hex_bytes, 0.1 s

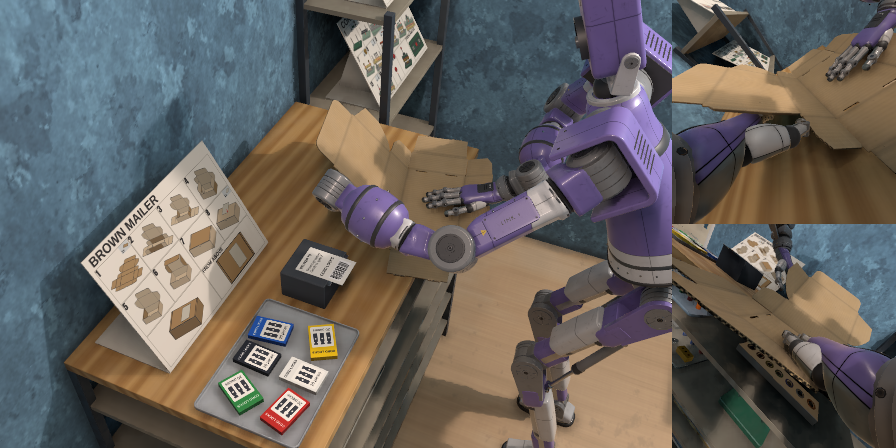R 320 1295 1396, -33 94 3, -94 -33 11, 32, tips 55 104 74, 27 145 94, 4 157 98, -18 147 95. L 22 1204 1290, 0 100 0, -15 0 -99, 62, tips 70 -72 90, 27 -144 97, 4 -153 102, -18 -145 97. Base. Camera 2067, 0 68 73, 100 0 0

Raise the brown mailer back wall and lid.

800800800800800800D3F8008008008067F380F8007F18098008008008337FE7B980080085059B800800800800800800800800800800800800800800800
